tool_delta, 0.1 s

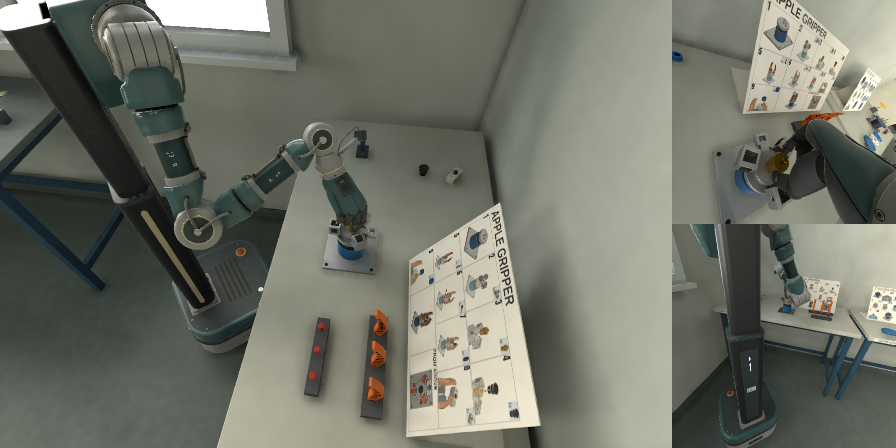R 34 719 564, 0 100 0, 59 0 -81, 12, tips 15 29 124, 15 67 125, 6 45 62, -10 43 56, -22 42 51. Base. Camera 1653, -1 79 61, 100 1 0

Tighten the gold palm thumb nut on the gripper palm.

R501500500500500500488t506520494i503480493m500500500r500500500l501500500 B500500500
